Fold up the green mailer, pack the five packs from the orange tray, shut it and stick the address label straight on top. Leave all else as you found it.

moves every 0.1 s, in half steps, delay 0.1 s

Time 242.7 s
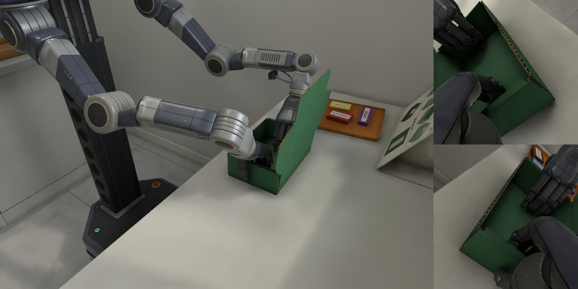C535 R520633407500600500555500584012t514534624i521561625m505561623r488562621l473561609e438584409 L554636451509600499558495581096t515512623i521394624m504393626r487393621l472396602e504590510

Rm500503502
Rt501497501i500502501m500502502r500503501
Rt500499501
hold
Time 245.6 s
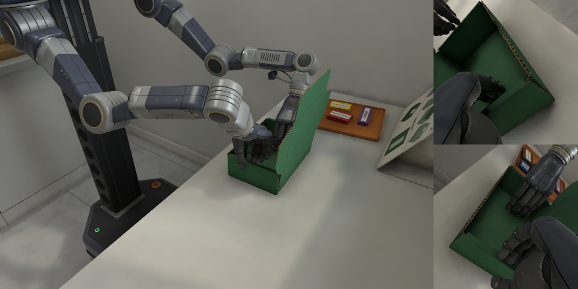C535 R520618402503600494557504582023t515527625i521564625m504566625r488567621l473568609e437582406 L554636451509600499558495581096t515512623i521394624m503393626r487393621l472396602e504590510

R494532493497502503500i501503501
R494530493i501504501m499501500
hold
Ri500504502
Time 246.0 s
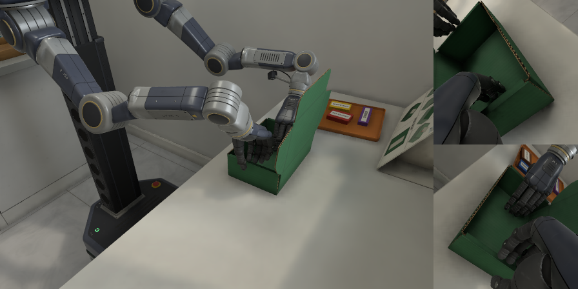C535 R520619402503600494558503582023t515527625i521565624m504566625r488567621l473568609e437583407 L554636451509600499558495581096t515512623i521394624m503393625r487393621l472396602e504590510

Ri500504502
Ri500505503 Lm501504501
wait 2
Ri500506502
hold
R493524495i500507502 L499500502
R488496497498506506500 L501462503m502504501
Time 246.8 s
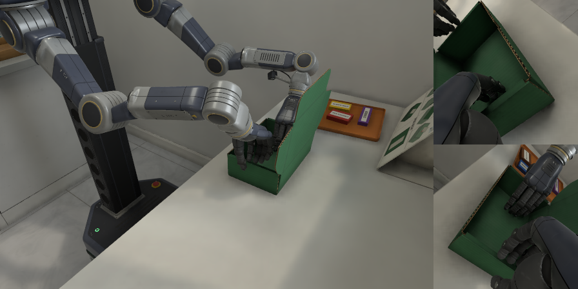C535 R520618402503600494558503582023t515527625i521565625m504567625r488567621l473568609e437583406 L554636451509600499558495581096t515512623i521394624m503393625r487393621l472396602e504590510

R483464499498514504500i499507502 L501414503m502504501
R476450505500524500500i500503500 L497386507502496501500m500499500
R468454508503530499500i500497499e470526494 L488390517499488502500m499497499e516482509
R466470509504532500500i500495498 L487422525498476504500
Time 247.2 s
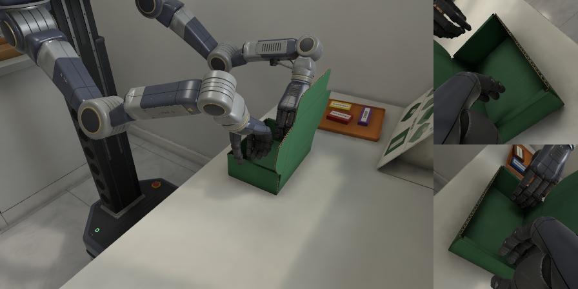C535 R516612402501600495568503573027t515527625i521571627m504567625r488567621l473568609e432588406 L554619452509600501556494582096t515512623i521394624m505397626r487393621l472396602e507588511

R469480506504534500500 L489456532498468506500
R466484503505534498500 L490476533497464507500m500499500
R460484502505534498500 L490482535497464507500
R450484500504532495500 L483484534497464507500
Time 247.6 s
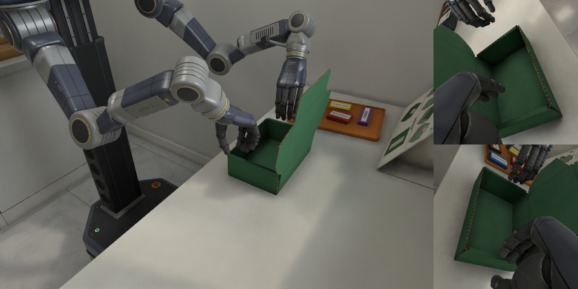C535 R509607403501600498584500554024t515527625i521567625m504567625r488567621l473568609e424595407 L552609459505600501535498594096t515512623i521394624m504394625r487393621l472396602e503593516

R441484496503532493500 L480484537496462505500
R431484493503532488500 L475484539492464503500
R422484489504530486500 L468482539488466502500
R416484484502528486500 L461482540485466500500
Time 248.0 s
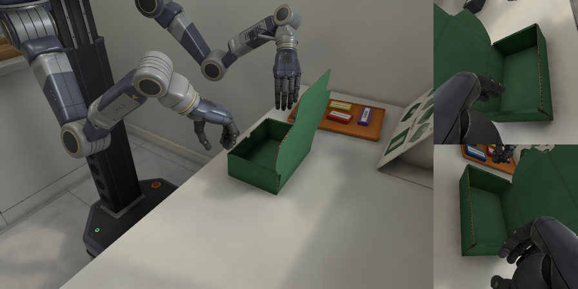C535 R498604402507600500594494534024t515527625i521567625m504567625r488567621l473568609e416603411 L548606466502600498511502599096t515512623i521394624m504394625r487393621l472396602e498599519

R410484481502528486500 L454482541484468497500
R408482480503528484500 L449480543482468497500
R410480481501528483500 L446480544480470496500
R412480482501528483500 L446482544480470496500
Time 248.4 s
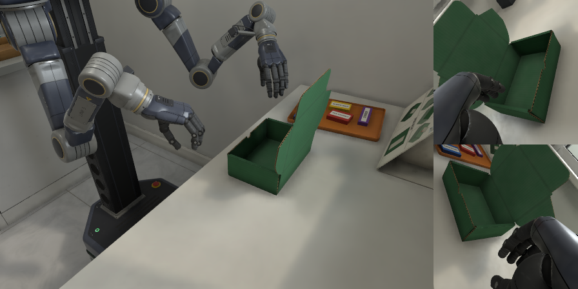C535 R477599398521598498597479510024t515527625i521567625m504567625r488567622l473568609e399613423 L538601476507598484483517597096t515512623i521394624m504394625r487393621l472396602e481611524

R410482481501528483500 L446482544480470496500
R408482480501528483500 L446480544480470496500
R408480480501528483500 L446480544482470497500
R408482480503528484500 L447480543482470497500
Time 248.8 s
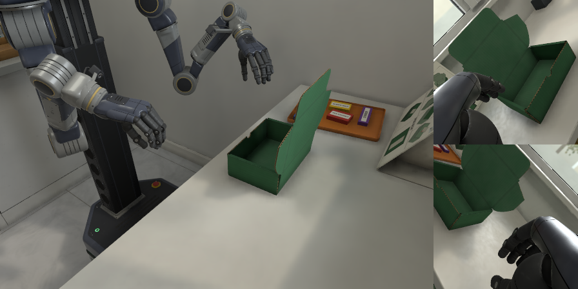C535 R458595394533594493593466489024t515527625i521567625m504567625r488567622l473568609e390617436 L527596485516594471463533587096t515512623i521394624m504394625r487393621l472396602e463617528

R416484484503526484500 L451480538483472495500
R447490491500516489500 L468488523488482497500
R482498497 L488496508
hold
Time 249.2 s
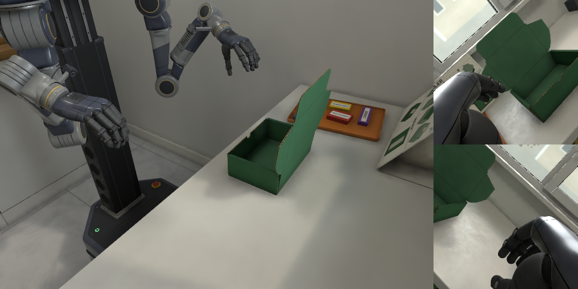C535 R444592391541590488586457474024t515527625i521567625m504567625r488567621l473568609e387618444 L518593491524590465450543575096t515512623i521394624m504394625r487393621l472396602e450618529

hold
hold
hold
R495498502 L497500503
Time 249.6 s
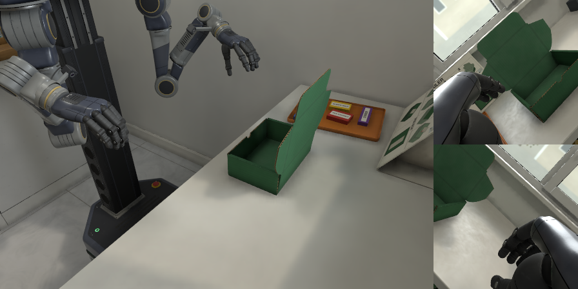C535 R444592391541591488587458474024t515527625i521567625m504567625r488567621l473568609e387618444 L519593491523591465450542576096t515512623i521394624m504394625r487393621l472396602e450618529

L496500505
hold
hold
hold
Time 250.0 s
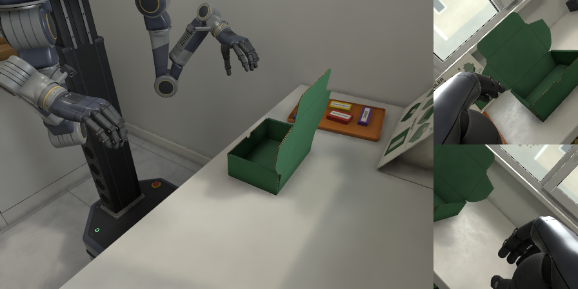C535 R444592391541591488587458474025t515527625i521567625m504567625r488567621l473568609e387618444 L518593492523591465450542576096t515512623i521394624m504394625r487393621l472396602e450618529

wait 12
Ri500501501m500499500
Rt500493501i500509502m501493495r500497499
Rt500480502i498522502m501482481r501483488l502491497
Rt500469500i495531499m502478464r502475470l505477484
Rt501469498i495530496m502487460r502476454l506472466
Rt500478496m501494472r501491462l505480459
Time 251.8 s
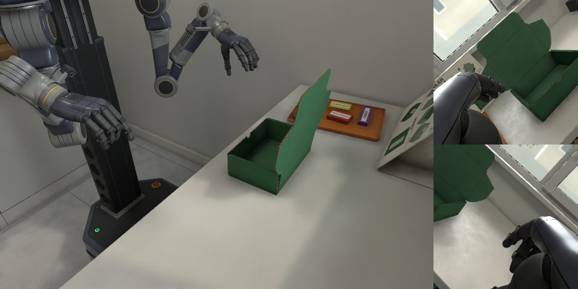C535 R444592391541591488587458474056t515499626i517597626m506544591r490541592l478546593e387618444 L518593492523591465450542576096t515512623i521394624m504394625r487393621l472396602e450618529

Rr501499475
Rm500499494r500501490l500499486
Rm500500495r500500495l500500496
Rt500499500l500500498
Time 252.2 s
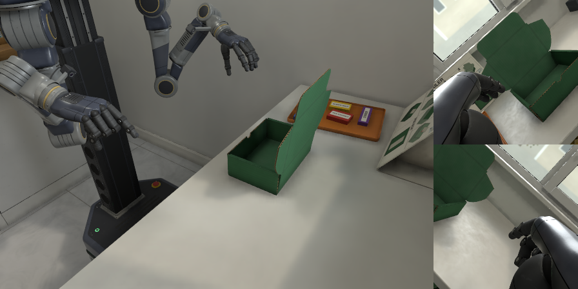C535 R444592391541591488587458474071t515488623i516606623m506543576r490540567l479538563e387618444 L518593492523591465450542576096t515512623i521394624m504394625r487393621l472396602e450618529

Rl500500498 Lm500502500
Li498500500m500520499r500510502l500502501
Rl500500498 Li496500500m500544485r500538496l502524507
Li495500500m501556462r502563470l505554496
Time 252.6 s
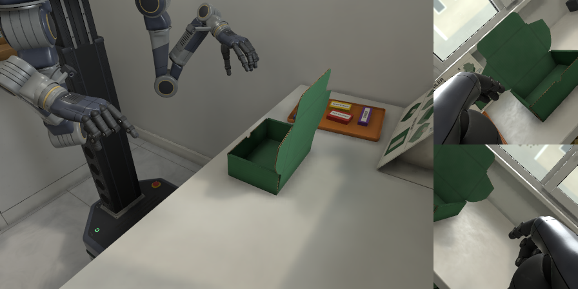C535 R444592391541591488587458474072t515487623i516606623m506544574r490540566l479538561e387618444 L518593492523591465450542576093t515512623i519394624m504415623r487406623l473401605e450618529

Rl500501499 Lm502542456r502553450l507562469
Lm502519467r502528451l505540452
Lm501505486r501506472l501512464
Lm500502493l500499483
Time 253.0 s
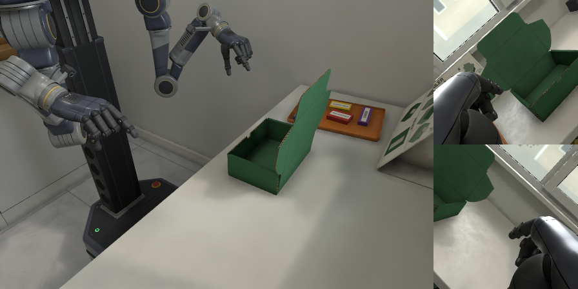C535 R444592391541591488587458474072t515488623i516606623m506544574r490540566l478539560e387618444 L518593492523591465450542576072t515512623i516394624m506456579r490460570l478462565e450618529

Lm500500496r500500497
Lr500500498l501501497
Ll500500498
Ll500500499
hold
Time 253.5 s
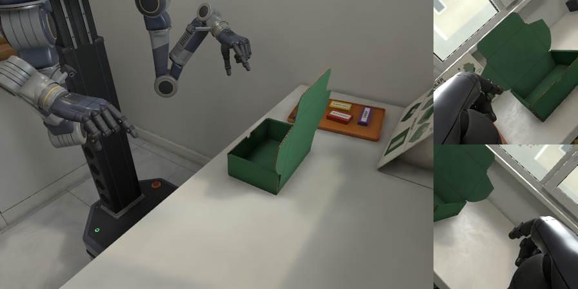C535 R444592391541591488587458474072t515488623i516606623m506544574r490540566l478539560e387618444 L518593492523591465450542576072t515512623i516394624m506456575r490460566l478461560e450618529

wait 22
B502503500
B508512500
B517525501
B525536501
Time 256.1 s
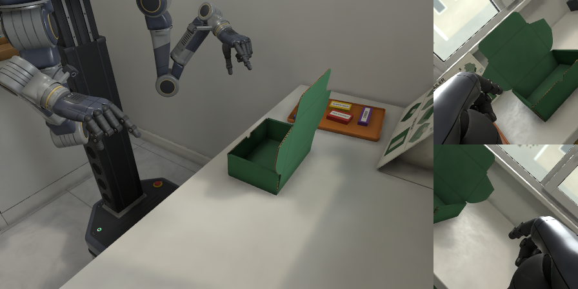C535 R446592392541590488587457474072t515488623i516606623m506544574r490540566l478539560e389618445 L521592492524591465450542576072t515512623i516394624m506456575r490460566l478461560e452618530

B529542501
B530543501
B526538501
B519528501
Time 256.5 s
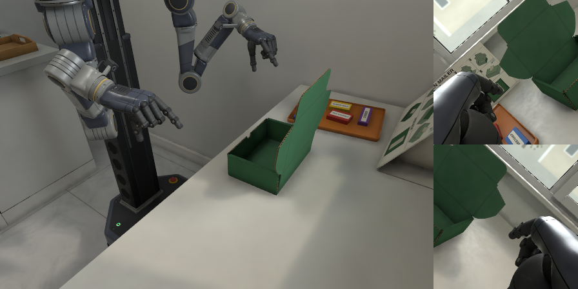C535 R472592401540591488587458475072t515488623i515606623m506544574r490540566l478539560e414618453 L546594501523591465449542575072t515512623i516394624m506456575r490460566l478461560e476618538

B510515500
hold
hold
hold
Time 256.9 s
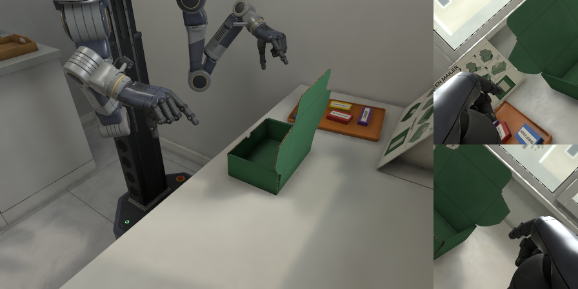C535 R475592402541591488587457474072t515488623i515606623m506544574r490540566l478539560e418618455 L549593503523591465450542575072t515512623i516394624m506456575r490460566l478461560e480618540

hold
hold
hold
hold
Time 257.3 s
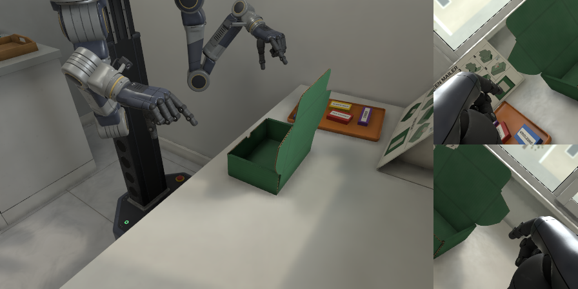C535 R476592402541591488587458475072t515488623i515606623m506544574r490540566l478539560e418618455 L549593503523591465450542575072t515512623i516394624m506456575r490460566l478461560e481618540

hold
hold
hold
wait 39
L539514506506492507500t500495502i499503501
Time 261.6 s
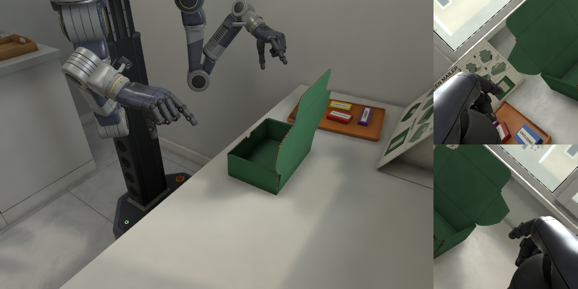C535 R475592402541591488587458475072t515488623i515606623m506544574r490540566l478539560e418618455 L549593503523591465450542575072t515512623i516394624m506456575r490460566l478461560e481618540

L581528508511482511500i499505502
L598532509512480514500
L597530511513480514500t500492502i500504502m500500499l501500499
L597528513514478513500t500499500i500501500l501500500
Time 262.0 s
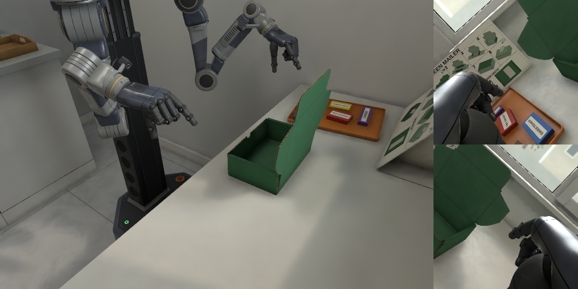C535 R475592402541591488587458475072t515488623i515606623m506544574r490540566l478539560e418618455 L566599504518595474438532572065t515507624i515399625m506456575r490460566l478461560e495616538

L597530513514478513500t500501500
L597530513514478513500
L597530511514478513500i500496499
L597532511512478512500
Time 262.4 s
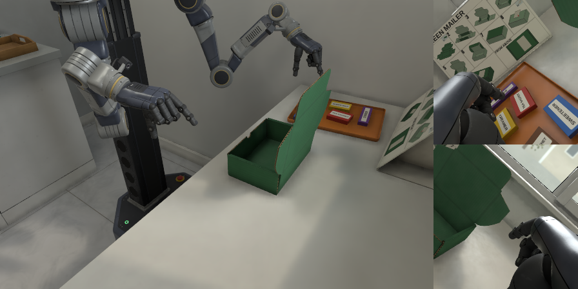C535 R475592402541591488587458475072t515488623i515606623m506544574r490540566l478539560e418618455 L587606507511599487425517564062t515507624i515404626m506456574r490460566l479461560e510612536

L596534508512480512500
L596532508514480513500
L591528511512480512500
L556516506508486506500
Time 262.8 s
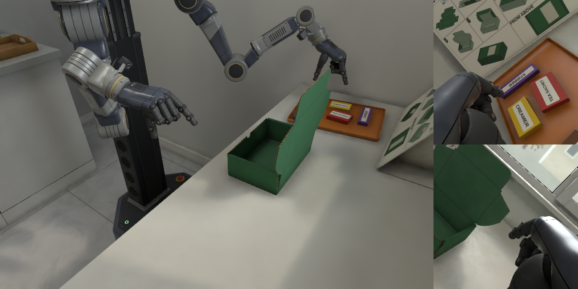C535 R475592402541591488587458475072t515488623i515606623m506544574r490540566l478539560e418618455 L608614509501600498415502553065t515507624i515399625m506456574r490460566l479461560e524603534

L518504503
hold
hold
hold
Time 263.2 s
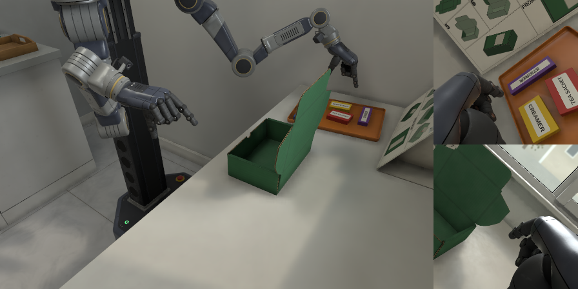C535 R475592402541591488587458475072t515488623i515606623m506544574r490540566l478539560e418618455 L612615510500600500413500549065t515508624i515399625m506456574r490460566l479461560e525602534

hold
L500500500
L501498498
hold
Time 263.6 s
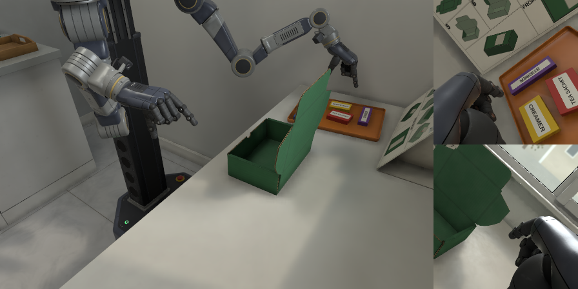C535 R475592402541591488587458475072t515488623i515606623m506544574r490540566l478539560e418618455 L613615510500600500413500549065t515508624i515399625m506456574r490460566l479461560e525602534

hold
hold
hold
L502540486
L504580471
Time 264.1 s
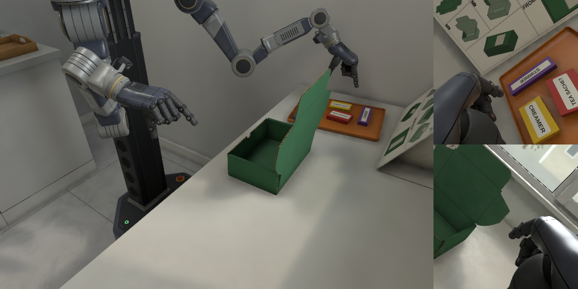C535 R475592402541591488587458475072t515488623i515606623m506544574r490540566l478539560e418618455 L613618509500600500413500549065t515508624i515399625m506456574r490460566l479461560e525603533

L502586475
L504566486
L501552494
L497540497
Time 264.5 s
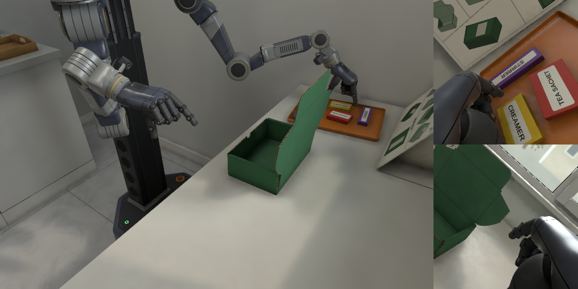C535 R475592402541591488587458475072t515488623i515606623m506544574r490540566l478539560e418618455 L614634505500600500413500549065t515508624i515399625m506456574r490460566l479461560e521606533

L496522498
hold
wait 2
Lt500495500i500504500
hold
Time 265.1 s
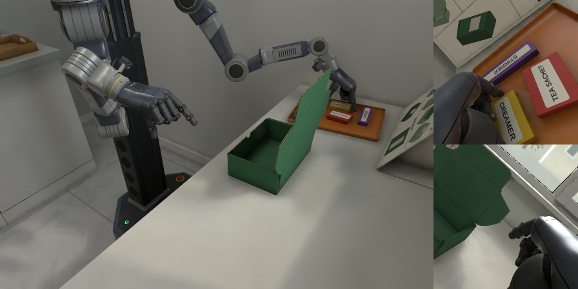C535 R475592402541591488587458475072t515488623i515606623m506544574r490540566l478539560e418618455 L614637505500600500413500549065t515508624i515399625m506456574r490460566l479461560e520606533

Li500505500
Lt500495500i500506500
Lt500494500i500506500
Li500507500
L499502502t500494500i500507500
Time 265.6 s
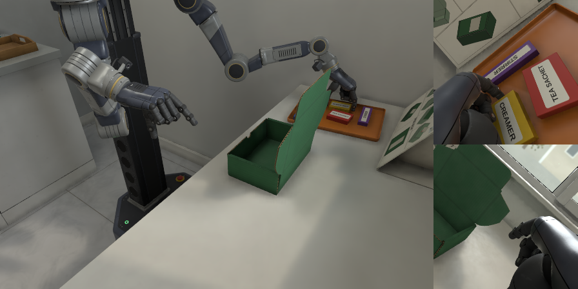C535 R475592402541591488587458475072t515488623i515606623m506544574r490540566l478539560e418618455 L614636504500600500413500549053t515500624i515407625m506456574r490460566l479461560e520606533

Lt500494500i500507500
Lt500494500i500507500
Lt500493500i500507500
Li500508501
Li501506501
Lt501488501i502512501m500500498r500499498l500500498
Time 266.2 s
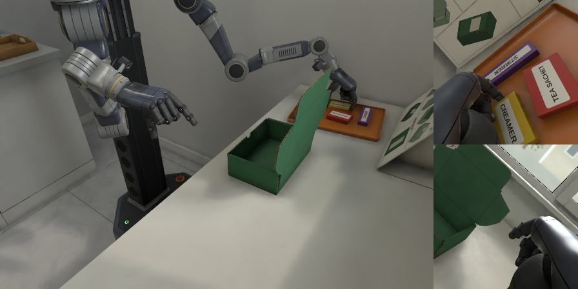C535 R475592402541591488587458475072t515488623i515606623m506544574r490540566l478539560e418618455 L614636504500600500413500549047t515496624i514413625m506456574r490460566l479461560e520606533

Lt501482500i502518499m500500497r500500497
Lm500500497l501500497
Li501518499m500500497r500500497
Lm500500497r500500497l501499497
Lm500500497
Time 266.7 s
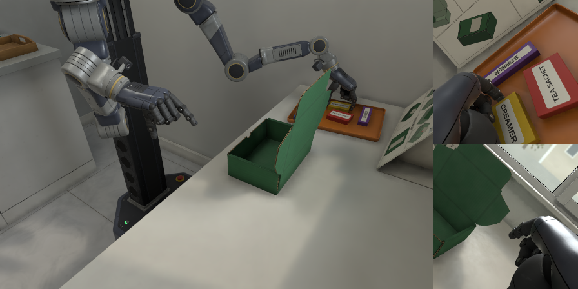C535 R475592402541591488587458475072t515488623i515606623m506544574r490540566l478539560e418618455 L614636505500600500413500549045t515495624i515414625m506456569r490460562l479461556e520606533

Lm500500497r500500497l500500498
Lm500500497r500499497l500500498
hold
Lm500500497r500499498l500499498
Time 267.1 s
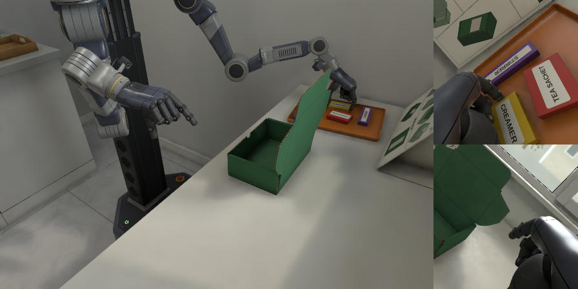C535 R475592402541591488587458475072t515488623i515606623m506544574r490540566l478539560e418618455 L614636504500600500413500549045t515495624i515414625m506456566r490459558l479460553e520606533

hold
hold
L497456503m500499498r500499499l500499498
L494410504
L491386496
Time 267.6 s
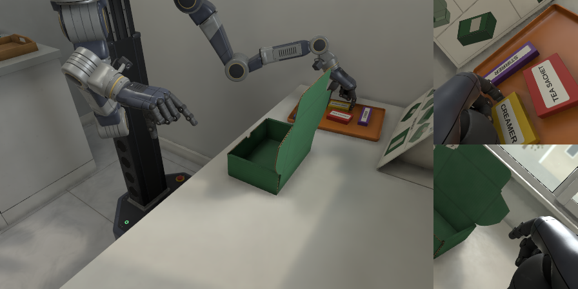C535 R475592402541591488587458475072t515488623i515606623m506544574r490540566l478539560e418618455 L614634505500600500413500549046t515495624i515414625m506456563r490459557l478459552e520606533

L476396485r499499499
L451422466500502500500
L429450452500504500500
L417476445499504502500
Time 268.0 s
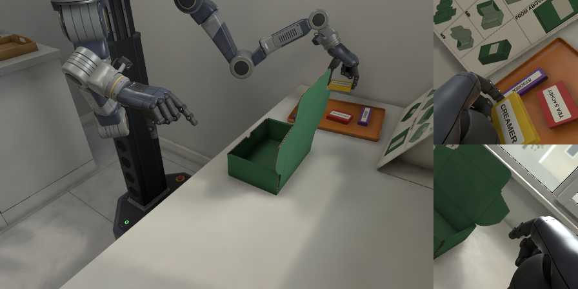C535 R475592402541591488587458475072t515488623i515606623m506544574r490540566l478539560e418618455 L607612500500600500413500550046t515495624i515414625m506455562r490458556l478458551e522604530

L412488441499504502500
L411494438
L413494439500504500500
L413494439
